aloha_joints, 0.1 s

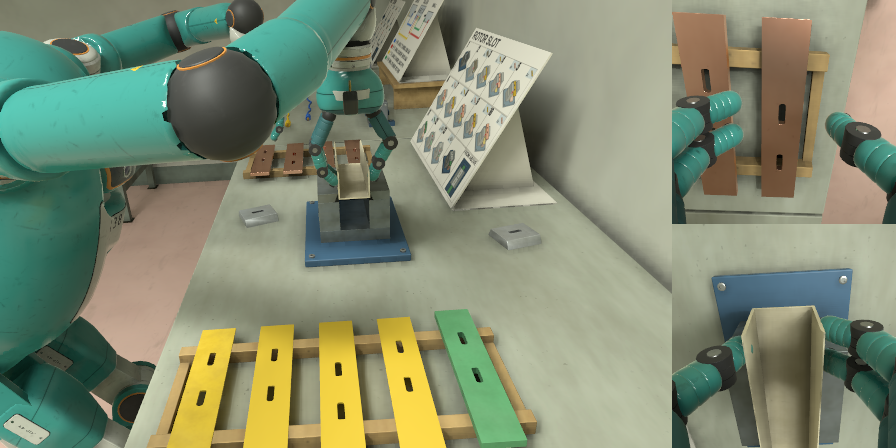R joints 106 70 -59 101 -80 103 70, 505 -215 137, 0 0 -100, -97 23 0, 40, tips 0 -29 145, 12 29 146, -12 29 146. L joints 97 79 -56 122 -79 96 -125, 423 222 92, 0 0 -100, -97 23 0, 53, tips 0 35 146, 12 -34 147, -12 -34 147. Torso joints 402. Base. Camera 303 -913 401, 22 88 -43, 96 -26 -5
[1.699, 1.377, -0.975, 2.135, -1.380, 1.680, -2.189, 0.42, 0.000, 0.035, 0.146, 0.012, -0.034, 0.147, -0.012, -0.034, 0.147, 1.852, 1.219, -1.025, 1.760, -1.397, 1.794, 1.230, 0.32, 0.000, -0.029, 0.145, 0.012, 0.029, 0.146, -0.012, 0.029, 0.146, 0.402, 0.000, 0.000, 0.000]

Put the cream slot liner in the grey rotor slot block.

[1.699, 1.377, -0.975, 2.135, -1.380, 1.680, -2.189, 0.42, 0.000, 0.036, 0.146, 0.012, -0.034, 0.147, -0.012, -0.034, 0.147, 1.846, 1.222, -1.022, 1.764, -1.397, 1.785, 1.224, 0.20, 0.000, -0.017, 0.142, 0.012, 0.019, 0.144, -0.012, 0.019, 0.144, 0.402, 0.000, 0.000, 0.000]
